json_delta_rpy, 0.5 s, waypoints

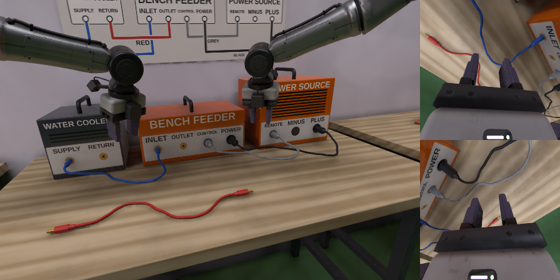R 139 -239 176, 23 -18 -96, -62 -78 -1, 35. L 141 156 178, 23 18 -96, 61 -79 0, 42. Base. Camera -475 86 351, 91 -24 -34, -27 -96 -4

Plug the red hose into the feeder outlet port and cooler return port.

{"right": {"position": {"x": -1.1, "y": -1.1, "z": 0.0}, "rotation": {"roll": 0.0, "pitch": 0.1, "yaw": 0.0}, "grip": 0.48}, "left": {"position": {"x": -1.1, "y": -1.2, "z": -0.2}, "rotation": {"roll": 0.0, "pitch": 0.1, "yaw": 0.0}}, "base": {"forward": -0.2, "left": 15.8, "turn_left": 0.0}}
